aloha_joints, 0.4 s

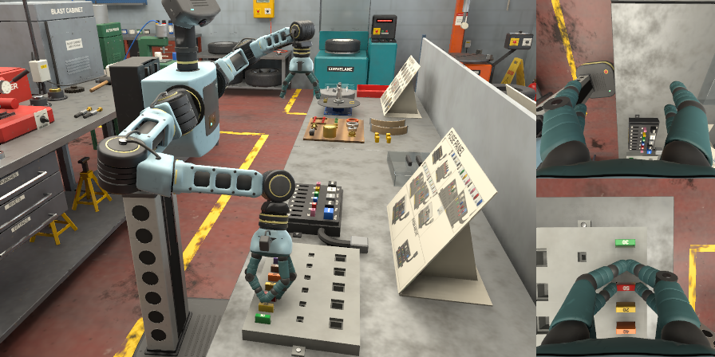R joints 109 102 -121 114 -122 89 22, 332 -557 912, -5 -42 -90, -99 11 1, 0, tips 19 -4 129, 19 6 131, -19 20 130, -19 -19 130. L joints 124 74 -97 116 -70 108 39, 381 308 1129, 0 0 -100, 99 -11 0, 112, tips 19 66 131, 19 -66 131, -19 -66 131, -19 66 131. Torso joints 705. Base. Camera 396 -1248 1473, -8 91 -40, 100 8 -1
[2.156, 1.288, -1.701, 2.028, -1.225, 1.887, 0.674, 1.00, 0.019, 0.066, 0.131, 0.019, -0.066, 0.131, -0.019, -0.066, 0.131, -0.019, 0.066, 0.131, 1.898, 1.775, -2.114, 1.990, -2.133, 1.561, 0.391, 0.00, 0.019, -0.004, 0.129, 0.019, 0.006, 0.131, -0.019, 0.020, 0.130, -0.019, -0.019, 0.130, 0.705, 0.000, 0.000, 0.000]

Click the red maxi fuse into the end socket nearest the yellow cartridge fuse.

[2.156, 1.288, -1.701, 2.027, -1.225, 1.887, 0.674, 1.00, 0.019, 0.066, 0.131, 0.019, -0.066, 0.131, -0.019, -0.066, 0.131, -0.019, 0.066, 0.131, 1.937, 1.775, -1.981, 2.073, -2.063, 1.740, 0.386, 0.00, 0.019, 0.022, 0.112, 0.019, -0.032, 0.099, -0.019, -0.021, 0.105, -0.019, 0.021, 0.105, 0.705, 0.000, 0.000, 0.000]
